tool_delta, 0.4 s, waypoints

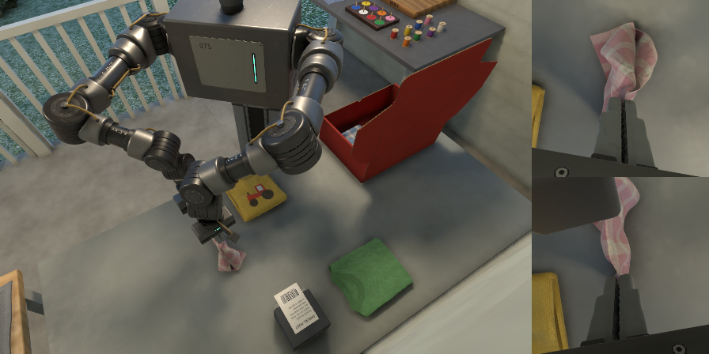R -231 868 458, 20 94 -28, -82 0 -58, 2. L -181 867 388, 0 100 1, -81 1 -58, 2. Base. Camera 1777, -4 82 58, 100 5 0

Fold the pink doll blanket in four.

R481532530500500500498 L493532535499500500498 B500500500
